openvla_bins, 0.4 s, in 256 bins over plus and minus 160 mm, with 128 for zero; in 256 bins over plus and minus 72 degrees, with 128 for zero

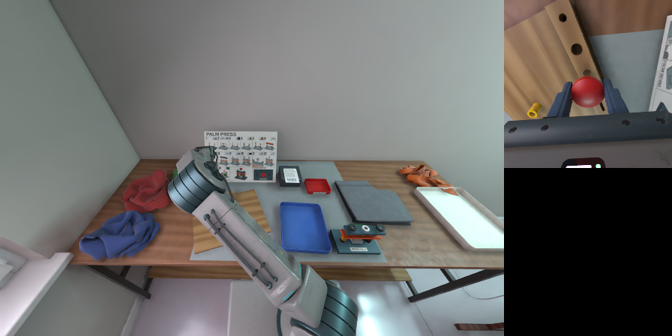R -196 111 849, 0 74 67, 1 -67 74, 42. Base. Head 0 42. Camera 1553, 0 -74 -67

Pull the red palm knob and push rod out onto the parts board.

129 135 134 128 128 128 75 128 128 128 128 128
